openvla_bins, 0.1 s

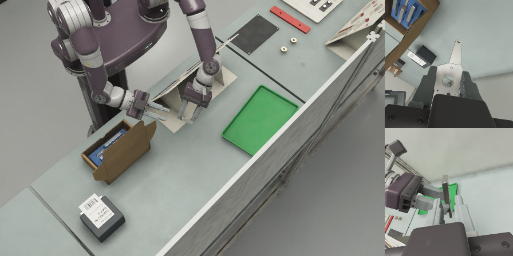R -99 -48 1460, 90 33 28, -32 94 -5, 22. L -22 -40 1526, -40 79 47, 91 37 16, 41. Base. Camera 1578, 4 -49 -87

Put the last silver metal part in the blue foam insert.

130 129 127 129 129 129 59 125 129 126 128 124 126 82 128 128 128
